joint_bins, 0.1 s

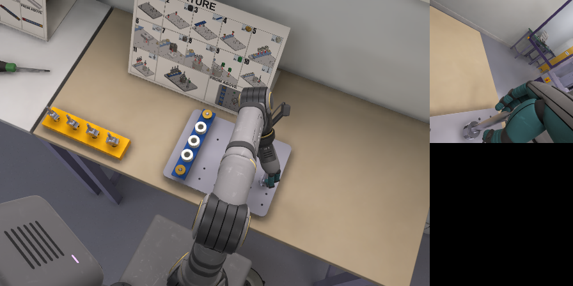R joints 17 13 26 103 -25 98 151, 371 -38 107, 0 0 -100, -73 -68 0, 33, tips 13 17 104, 17 62 106, 3 62 105. Torso joints 475. Base. Camera 9 -63 1126, 34 16 -93, 44 -90 1

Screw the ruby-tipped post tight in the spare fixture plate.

128 119 130 138 121 117 109 104 128 128 128 128 128 128 128 128 128 128 128 128 128
